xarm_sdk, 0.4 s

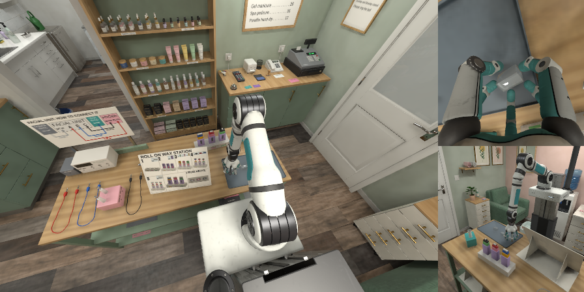R 500 -46 30, 0 0 -100, 98 21 0, 54, tips 0 -35 147, 34 -11 146, 21 28 147, -20 28 146, -34 -11 146. Base. Head -14 53. Camera 16 168 1002, 59 -15 -80, -25 -97 0
arm.set_servo_cartesian([500.2, -46.1, 30.4, 179.9, 0.1, 102.3])
arm.set_gripper_position(291)
arm.move_thumb(0.0, -35.5, 146.6)
arm.move_index(33.6, -10.6, 146.0)
arm.move_middle(20.6, 28.2, 146.6)
arm.move_ring(-20.5, 28.2, 146.4)
arm.move_little(-33.8, -11.2, 146.2)
base.move(0.0, 0.0, 0.0)
head.move(-14.3, 52.7)

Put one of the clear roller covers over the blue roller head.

arm.set_servo_cartesian([500.7, -45.8, 27.5, 179.8, 0.1, 102.2])
arm.set_gripper_position(272)
arm.move_thumb(0.0, -31.5, 146.6)
arm.move_index(31.6, -10.6, 146.0)
arm.move_middle(18.6, 25.2, 146.6)
arm.move_ring(-18.5, 26.2, 146.3)
arm.move_little(-31.8, -10.2, 146.2)
base.move(-0.2, 0.2, 0.0)
